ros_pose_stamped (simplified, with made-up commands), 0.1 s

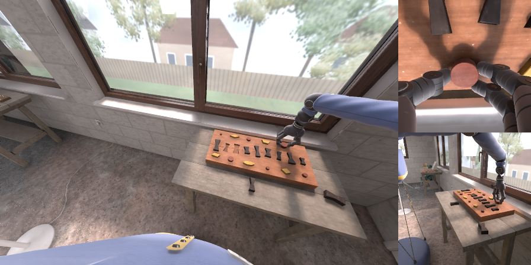R 896 -380 68, 6 0 -100, 9 100 0, 32, tips 0 -30 176, 15 27 178, -15 21 178. Base. Camera 136 17 795, 67 21 -71, 29 -96 -1
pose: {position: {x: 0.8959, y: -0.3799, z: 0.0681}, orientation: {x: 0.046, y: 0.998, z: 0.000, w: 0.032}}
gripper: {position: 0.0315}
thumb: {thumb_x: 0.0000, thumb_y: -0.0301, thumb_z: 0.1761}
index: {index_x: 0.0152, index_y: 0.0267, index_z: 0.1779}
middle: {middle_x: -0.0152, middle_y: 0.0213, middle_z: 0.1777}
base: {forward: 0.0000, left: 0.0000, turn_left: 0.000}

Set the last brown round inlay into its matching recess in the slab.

pose: {position: {x: 0.8962, y: -0.3798, z: 0.0662}, orientation: {x: 0.046, y: 0.999, z: 0.001, w: 0.008}}
gripper: {position: 0.0169}
thumb: {thumb_x: 0.0000, thumb_y: -0.0191, thumb_z: 0.1732}
index: {index_x: 0.0152, index_y: 0.0162, index_z: 0.1751}
middle: {middle_x: -0.0152, middle_y: 0.0140, middle_z: 0.1756}
